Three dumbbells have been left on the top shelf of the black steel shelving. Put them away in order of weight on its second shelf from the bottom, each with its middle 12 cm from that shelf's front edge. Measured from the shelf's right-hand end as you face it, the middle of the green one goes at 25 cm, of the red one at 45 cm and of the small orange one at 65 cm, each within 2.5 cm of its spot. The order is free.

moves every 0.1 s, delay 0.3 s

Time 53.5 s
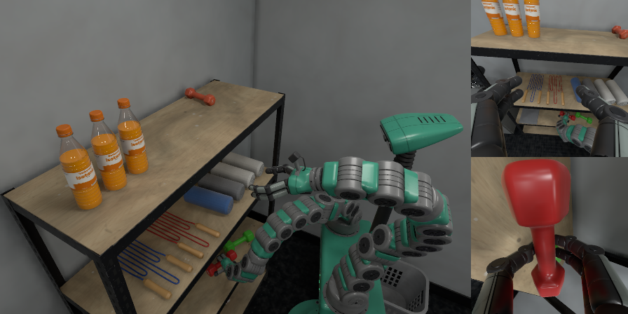C534 R477850509464558573463419546019t500476647i512511644m488513645e532752466 L517631415418538544547500588084t500551645i512450647m488450647e626640391

R498520501499501501500
R498516499
R500513498
R500508499
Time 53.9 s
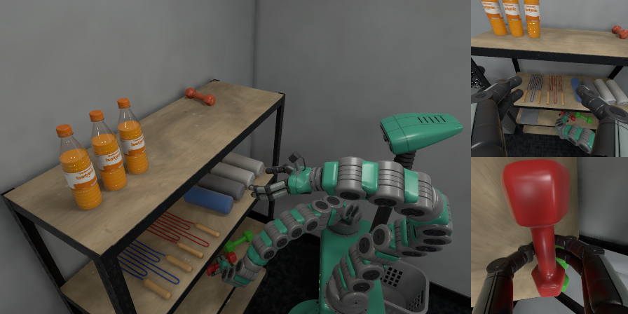C534 R476858514471557577469418549019t500476647i512511644m488513645e528764466 L517631415418538544547500588084t500551645i512450647m488450647e626640391

R499502499
hold
hold
hold
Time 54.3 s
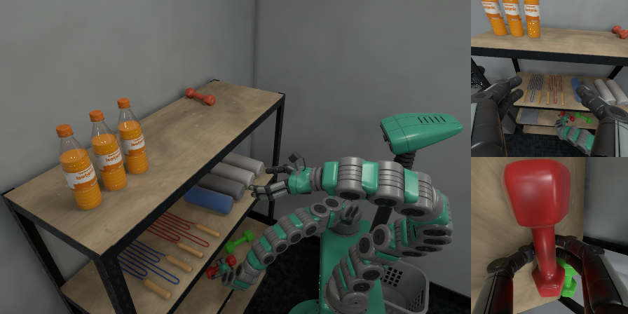C534 R475865514470557577470418549019t500477646i512511644m488513645e528771465 L517631415418538544547500588084t500551645i512450647m488450647e626640391

R500500499
R500505500t500526489i500488495m500487495
Rt500509497i500495498m500495498
Rt500496501i500499500m500499500
Rt500494502i500500499m500500499
Rt500494501i500501499m500500499
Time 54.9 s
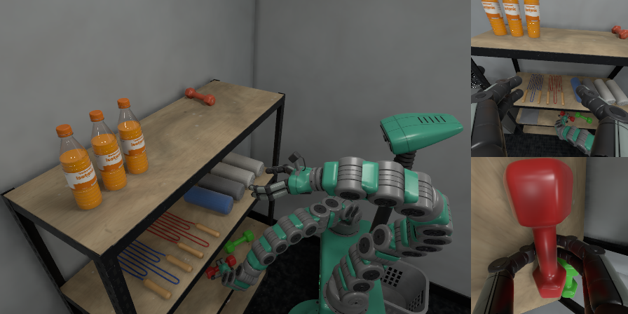C534 R475866514470557577470418549016t500480645i512512645m488515645e528772465 L517631415418538544547500588084t500551645i512450647m488450647e626640391

Rt500493501i500502499m500501499
R500502501t500490501i500508500m500506500
Rt500485501i500515501m500513501
Rt500484501i500514502
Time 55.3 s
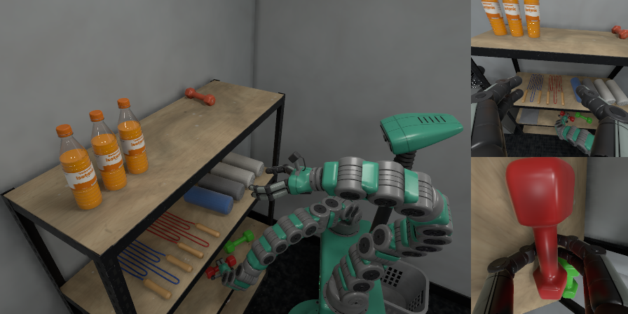C534 R475866514470557576470418549019t500479645i512514645m488516645e528772465 L517631415418538544547500588084t500551645i512450647m488450647e626640391

Rt500483501i500509501m500508501
Rt500482501i500503501m500503501
Rt500481502
Rt500480502
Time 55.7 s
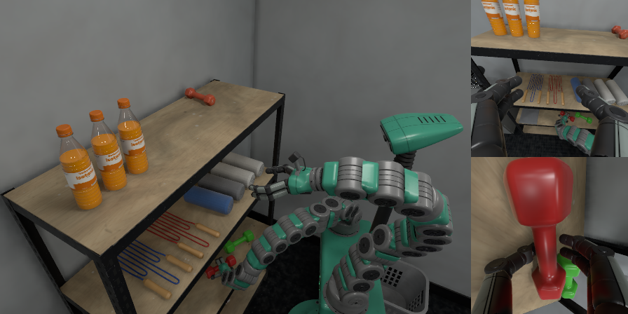C534 R475866514470557576470418549032t500477644i512525646m488526646e528771465 L517631415418538544547500588084t500551645i512450647m488450647e626640391

Rt500479502
R501503498t500478502
R501503499t500477503
R501502499t500476503
R501502499t500476503
R501502498t500476502
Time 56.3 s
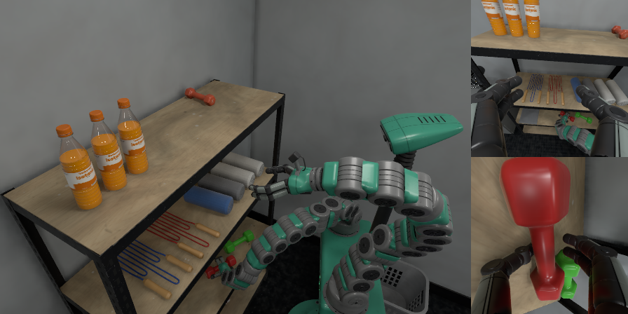C534 R475865515470557577470418549038t500474643i512529646m488529647e528771466 L517631415418538544547500588084t500551645i512450647m488450647e626640391

R503500494t500476501
R505496488
R508491482
R509488478t500477499i500505500m500505500
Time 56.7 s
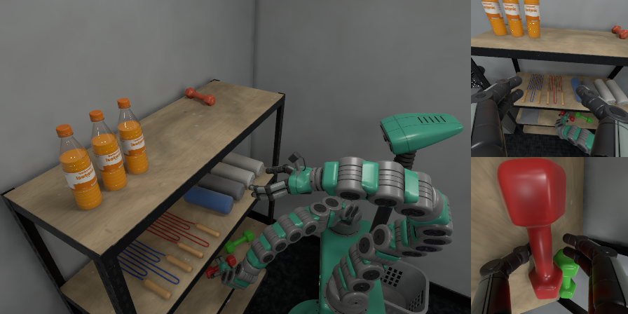C534 R474864515470557577470418549041t500470645i512529646m488529647e528770466 L517631415418538544547500588084t500551645i512450647m488450647e626640391

R509486476t500481498i500507500m500507500
R508486477t500489498i500507500
R508487480t500507500
R506489484t500518501
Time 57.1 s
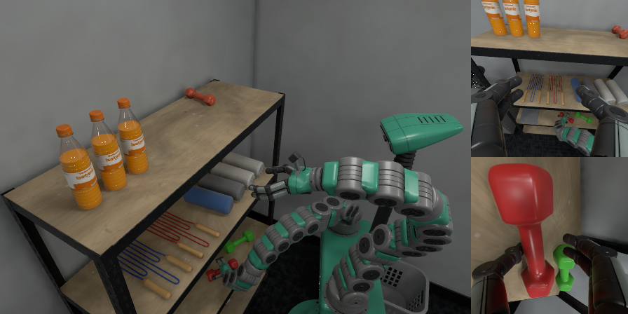C534 R477860509470556577470418549060t500452646i512529646m488529647e530766462 L517631415418538544547500588084t500551645i512450647m488450647e626640391

R503494491t500519501
Rt500513500
hold
Rt500503500
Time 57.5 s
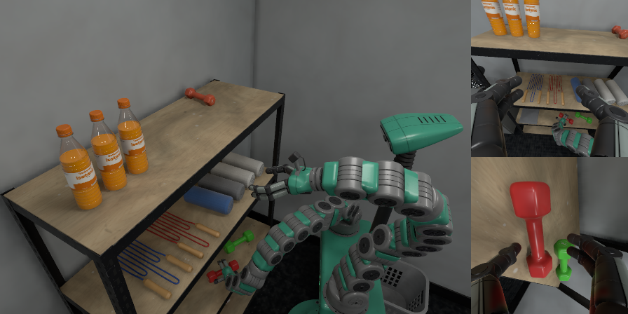C534 R480854500470557576470418549069t500450645i512535646m488536647e534761456 L517631415418538544547500588084t500551645i512450647m488450647e626640391

Rt500502500i500497500m500497500
R500501501497500499500t500505500i500495500m500495500
R500502502494501497500
R500503502492501495500t500505500i500496500m500496500
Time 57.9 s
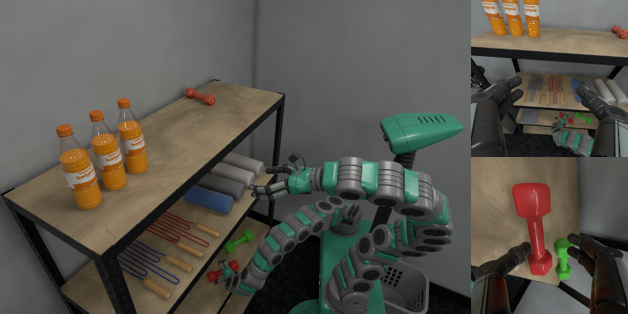C534 R480854499470557576470418549056t500462645i512536646m488536647e534760456 L517631415418538544547500588084t500551645i512450647m488450647e626640391

R499505502490500494500t500502500
R499506502489500494500t500508499i500493499m500493499
R500506503490501494500t500502500i500498500m500498500
R500508505491501495500i500501500m500501500
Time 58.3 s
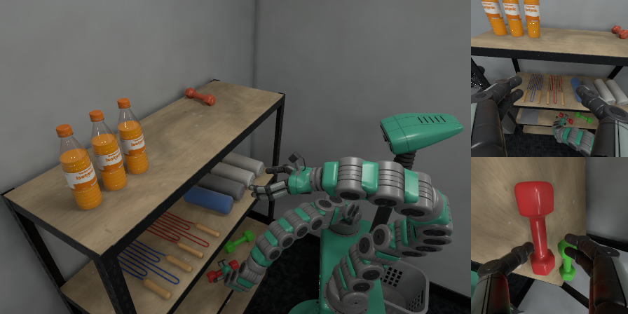C534 R480855500474566571466425557047t500467645i512531647m488531647e532757459 L517631415418538544547500588084t500551645i512450647m488450647e626640391

R498510506492500496500t500498501
R497511509495500497500i500502500m500502500
R498513511
R498513510
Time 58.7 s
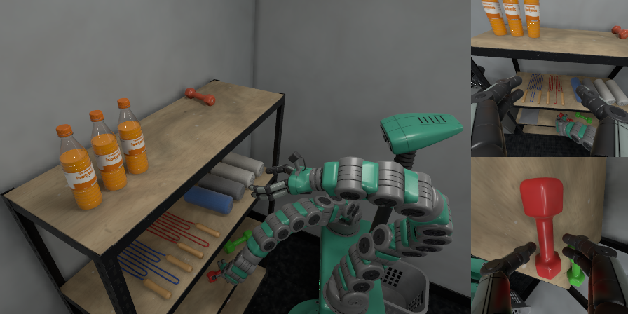C534 R480859501480577561461437567041t500470645i512529646m488529646e528752468 L517631415418538544547500588084t500551645i512450647m488450647e626640391

R498510507t500503500i500498500m500497500
R498506504t500506500i500495500m500495500
R499504501
R500503500t500506500i500496500m500495500
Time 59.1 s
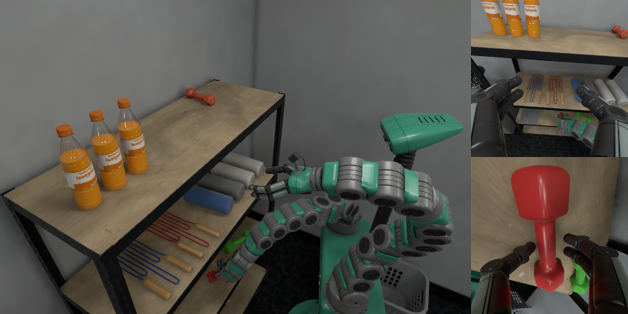C534 R479864506482579559460439569044t500469646i512530646m488530646e525756472 L517631415418538544547500588084t500551645i512450647m488450647e626640391

R500502500t500499500i500496500m500495500
R500503501t500498500i500496500m500495500
R500503501i500496500m500495500
Ri500496500m500495500
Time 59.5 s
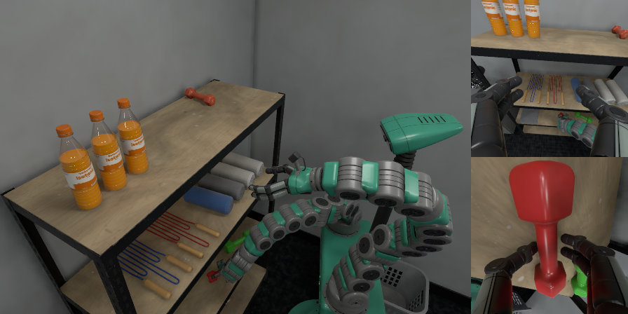C534 R479865506482579559460440569033t500475646i512525646m488525646e525757473 L517631415418538544547500588084t500551645i512450647m488450647e626640391

Rt500497501i500496500m500495500
R500502501i500496500m500501500
Ri500496500m500501500
Ri500496500
Rt500504500i500497499m500494499
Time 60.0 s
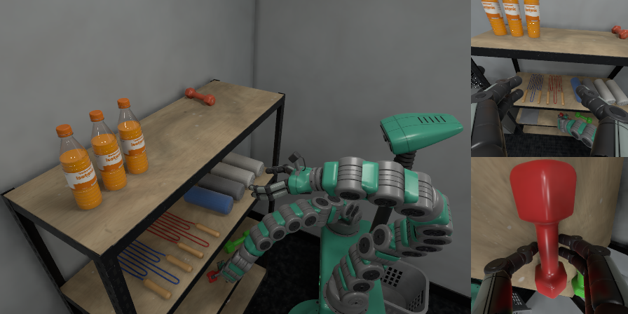C534 R479866506482579559460440569026t500476645i512519646m488519647e525758473 L517631415418538544547500588084t500551645i512450647m488450647e626640391

R500501501t500515495i500489495m500486495
R500496501t500525489i500481491m500478491
R499490503t500527487i500479490m500478490
R495489509t500529486i500480491m500479491
R492490514t500530486i500482492m500480491
R493490514i500483493
R494495510m500482492
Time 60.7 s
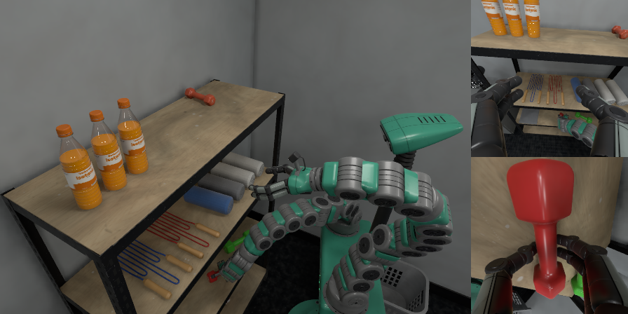C534 R479865507482579559460440569022t500476645i512514645m488515645e525757474 L517631415418538544547500588084t500551645i512450647m488450647e626640391

R496501505
R499504501
R500500498
R501499498
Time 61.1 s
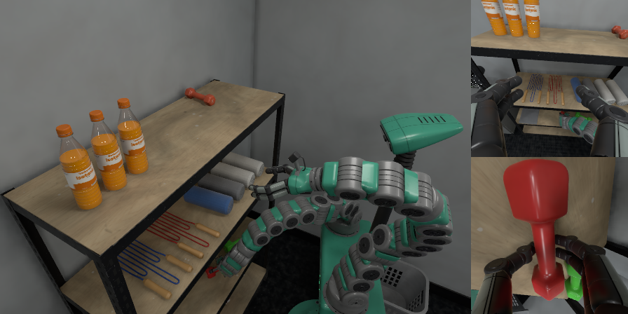C534 R476864513482579559460439569021t500475645i512513645m488513645e523756478 L517631415418538544547500588084t500551645i512450647m488450647e626640391

Rt500529487i500481491m500479490
hold
R500503501t500522491i500485493m500484493
R500502500t500508498i500495498m500494498
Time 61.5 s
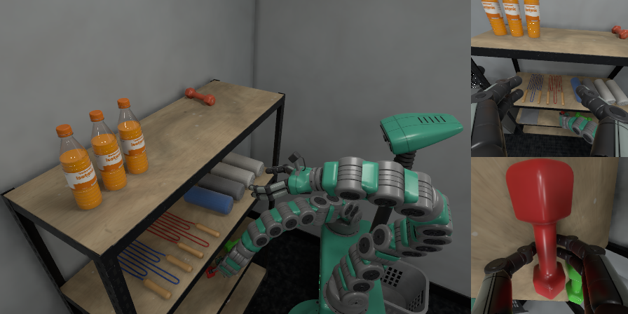C534 R476866513482579559460440569021t500476645i512514646m488515646e522758478 L517631415418538544547500588084t500551645i512450647m488450647e626640391

Rt500499500i500501500m500501500
Rt500497500i500501500m500501500
Rt500497500i500501500m500501500
Rt500496501i500502500m500502500
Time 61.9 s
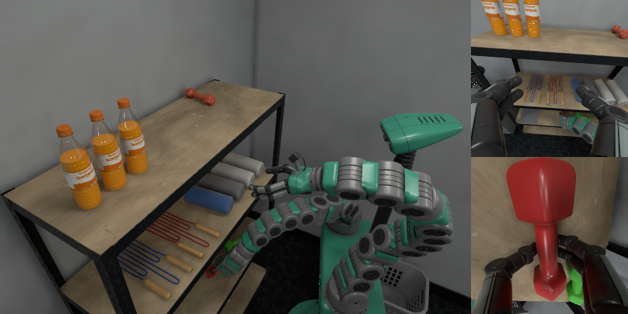C534 R475866513482579559460440569020t500478644i512514645m488515646e522758478 L517631415418538544547500588084t500551645i512450647m488450647e626640391

Rt500492501i500507500m500507500
Rt500483501i500517500m500515500
Rt500477501i500518500m500517500
Rt500474501
Rt500474501i500507500m500507500
Rt500473501
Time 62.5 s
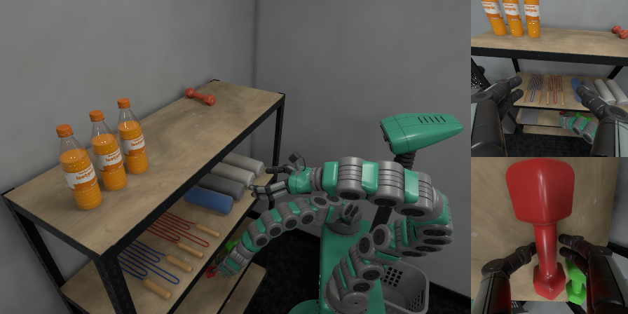C534 R475866514482579559460439569035t500474643i512525646m488526646e522758478 L517631415418538544547500588084t500551645i512450647m488450647e626640391

Rt500472501
Rt500471501
R502504499t500470501
R502504499t500469500
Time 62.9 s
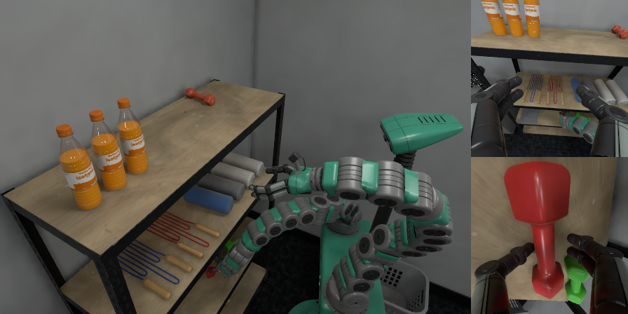C534 R475865514482579559460440569051t500468643i512535646m488536646e522757479 L517631415418538544547500588084t500551645i512450647m488450647e626640391

R502504499t500468500
Rt500468499
R502505498t500468499
R502504498
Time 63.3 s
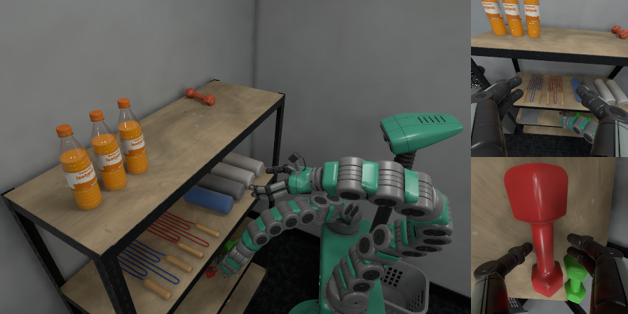C534 R475864513482579559460440569054t500464644i512535646m488536646e522757479 L517631415418538544547500588084t500551645i512450647m488450647e626640391

R502504497
R503503496
R503501495
R503497493t500476498
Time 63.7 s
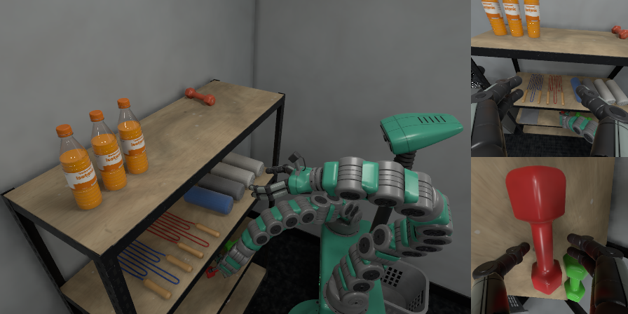C534 R475863513482579558460440569059t500460645i512535646m488536646e522756479 L517631415418538544547500588084t500551645i512450647m488450647e626640391

R504492490t500480498
R505487487t500487498
R505481484t500501500
R505478483500500500500t500519502
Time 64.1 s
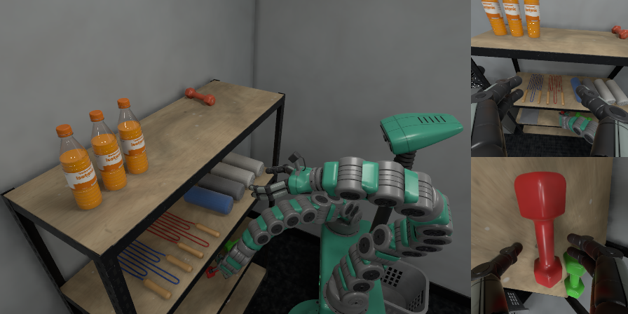C534 R476861510482579558460440569074t500444645i512535646m488536646e523754477 L517631415418538544547500588084t500551645i512450647m488450647e626640391

R506479485t500524502
R504488491t500521501
Rt500513499
Rt500506499
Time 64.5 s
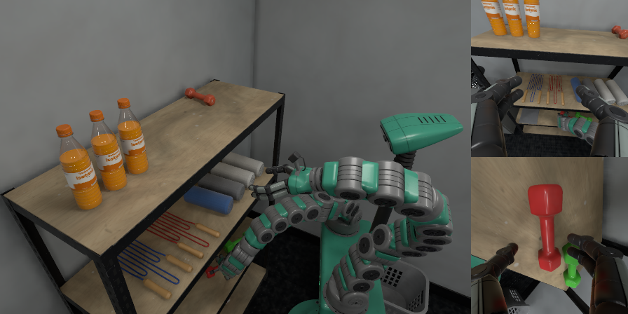C534 R478854504481579558460440569077t500441645i512535646m488536646e526746474 L517631415418538544547500588084t500551645i512450647m488450647e626640391

hold
Rt500501500 L499500501t500498500i500503500m500502500
R497501500500497502500 L497500510499501500500t500495500i500505500m500505500
R494502499499493504500 L494500521498503500500i500505500
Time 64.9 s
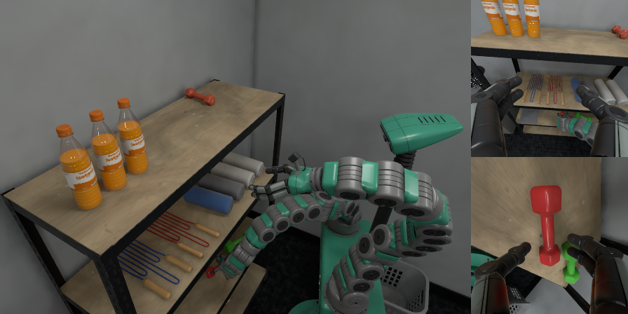C534 R479850502482579558460440569056t500462645i512535646m488536646e527744472 L517631415418538544547500588084t500551645i512450647m488450647e626640391

R491502497498490506500 L491499530498503500500i500504500m500504500
R488501494496488507500 L489499535498504499500t500501500i500502500m500501500
R489500495495487506500 L489500541497504499500t500493500i500507500m500507500
R489497494494485505500 L488499545497504500500t500499500i500501500m500501500
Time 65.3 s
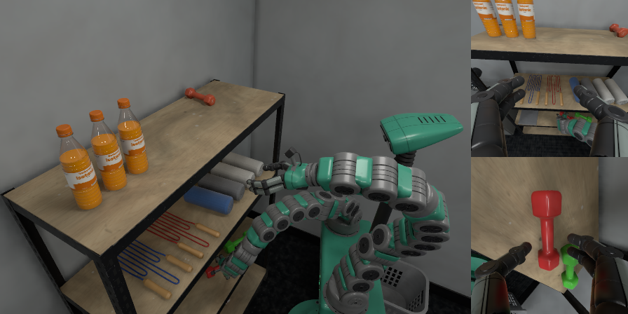C534 R477851502474578557458438566056t500463645i512535646m488536646e528744473 L515631422420538545550502587076t500547645i512454646m488454647e624639393

R492493496494484504500 L487498547498505500500t500494500i500505500m500506500
R495488498495483504500 L487498547498505501500t500502500i500497500m500498500
R504482500497482503500 L488497548498504501500
R513476502500483502500e522473506 L488496547499503501500i500497500
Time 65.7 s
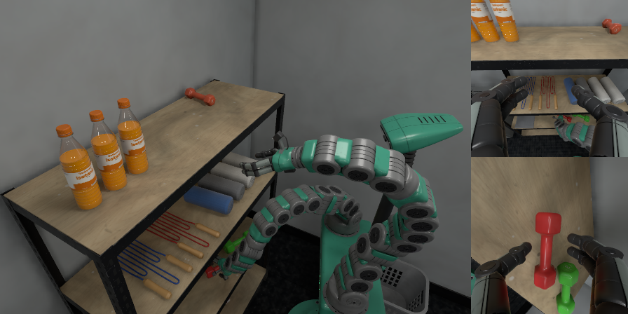C534 R472851499456579544450438560056t500463645i512536646m488536646e529740477 L510630440423542548555505584069t500544645i512458646m488458647e618635402

R521471502503483502500e530473497 L488496547499503502500
R525468498505484501500 L487497547499504502500
R525467497506484500500 L488497548499504501500
R524467496505484499500 L489496548499504501500
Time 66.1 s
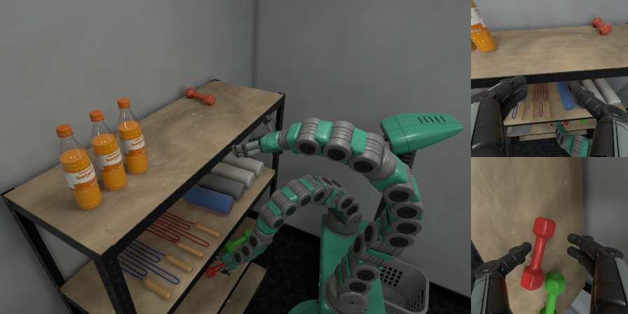C534 R474843498443577530440437549056t500463645i512536646m488536646e536731480 L505629459425543550559508581072t500545645i512456647m488456647e610632414

R524471497504484496500 L489496548500504501500
R522474496504484494500 L488497547500504502500
R521476498503485493500 L489497547501504502500
R520478499503484493500 L489496547502504502500
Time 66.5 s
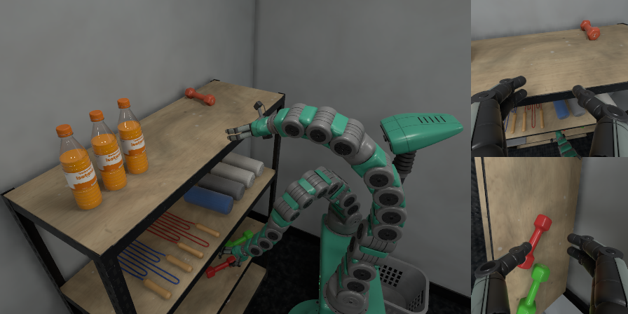C534 R486827496436574518430433524056t500463645i512536646m488536646e551718478 L499627483428544554564511576072t500545645i512456647m488456647e601630427

R521478500502484492500 L489497548504504503500
R522478500501484492500 L489498546505503503500
R521475500501483492500 L488500547506503503500
R523475501501483492500 L487501546506502503500
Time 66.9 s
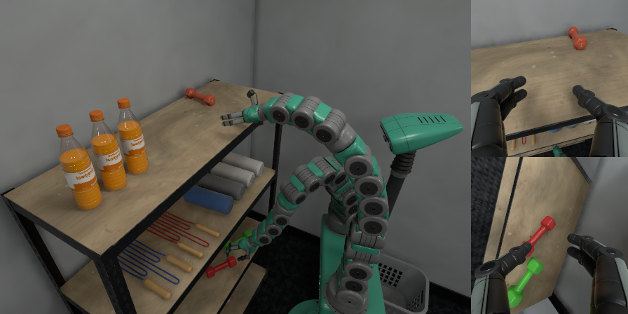C534 R495818495439579508421439505056t500463645i512536646m488536646e558704488 L495625502430542558567512573072t500545645i512456647m488456647e592630439

R525473502501484493500 L489502543507501503500
R526472503502485492500 L489504541508501503500
R526472505502488492500 L489506537507501503500
R526474505503490492500 L491507533507500503500
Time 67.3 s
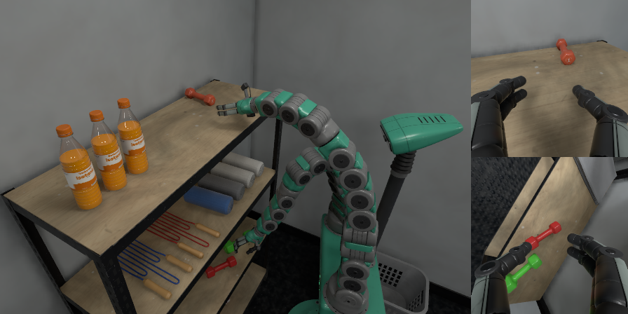C534 R507807496449586494416449481056t500463645i512536646m488536646e564690502 L489625525431535564570508571072t500545645i512456647m488456647e584633451

R524476505503492493500 L493507529507500502500
R521478505502494494500 L493507526506500502500
R518482504502495494500 L494507523504500501500
R515485503502497496500 L496506519504500501500
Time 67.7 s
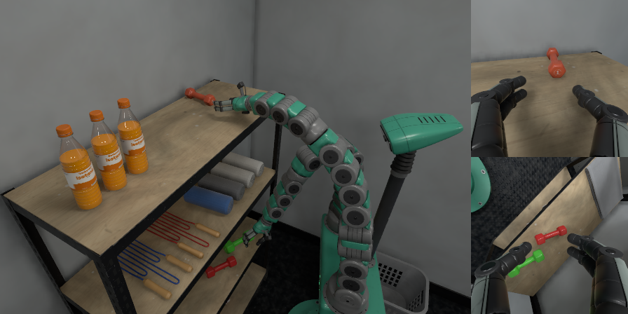C534 R519795498459591490416459464056t500463645i512536646m488536646e575678511 L485627542431526567570504571072t500545645i512456647m488456647e579637461

R509492502501498497500 L497504510
R502497500
hold
hold
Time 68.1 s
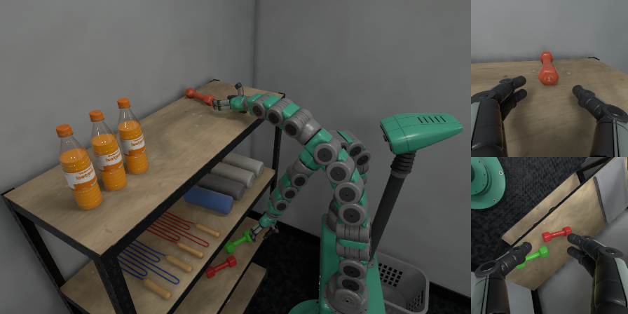C534 R527788500466593491416465458056t500463645i512536646m488536646e584670514 L483629551431521569571500571072t500545645i512456647m488456647e577640467

L490503508t500497500i500503500m500502500
L481506515t500496500m500503500
L477508518500501500500t500498500i500502500m500502500
L480505519t500495500i500504500m500504500
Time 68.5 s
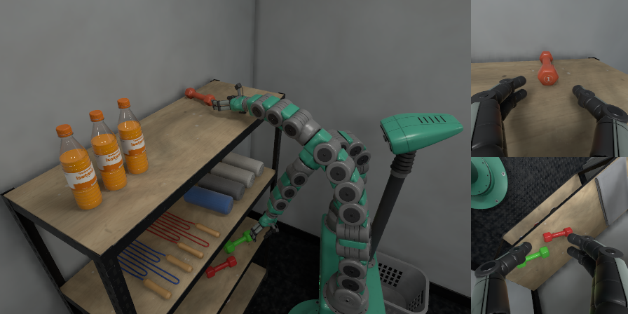C534 R527788500467594491416466458056t500463645i512536646m488536646e584670514 L483630551431521569570500571072t500545645i512456647m488456647e577640467

L481506517t500500501i500501500m500501500
L484505514t500501500
L488503512t500502500i500499500m500499500
L490503510
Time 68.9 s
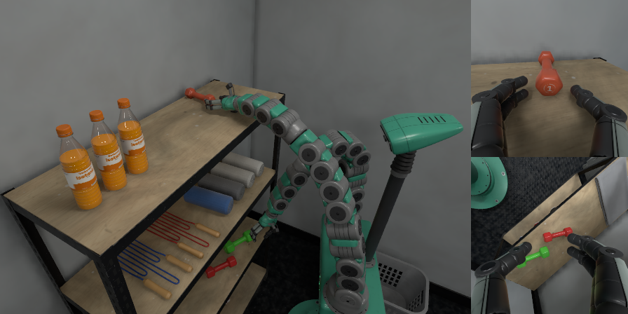C534 R527788500467594491416466458056t500463645i512536646m488536646e584670514 L473633560431522569571500571065t500541645i512459647m488459647e566645474

L495501505
hold
L500501501
Lt500497500i500503500m500503500
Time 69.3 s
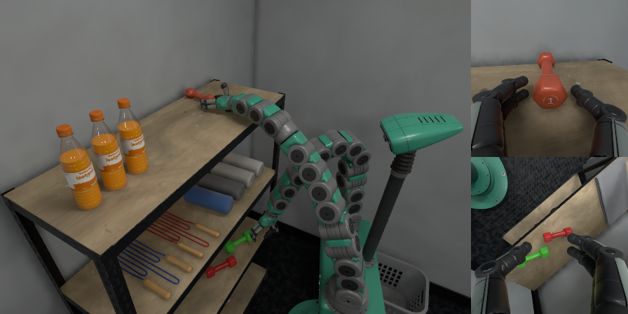C534 R527788500467594491416466458056t500463645i512536646m488536646e584670514 L468634565431521569571500571066t500543646i512459647m488459647e557649478

L500500500t500495500i500505500m500505500
hold
Lt500495500i500505500m500505500
Lt500495500i500505500m500505500
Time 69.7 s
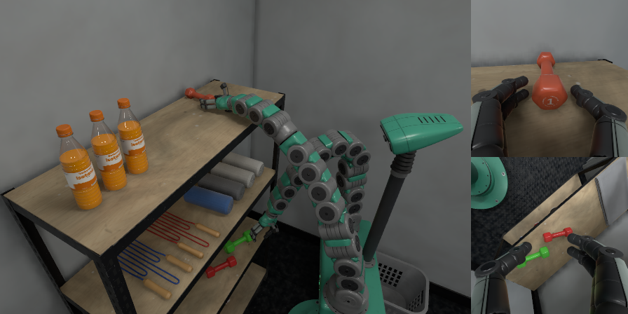C534 R527788500467594491416466458056t500463645i512536646m488536646e584670514 L468634565431521569571500570065t500542646i512460647m488460647e557650479

Lt500495500i500505500m500505500
Lt500495500i500505500m500505500
Lt500495500i500505500m500505500
Lt500498500i500505500m500505500
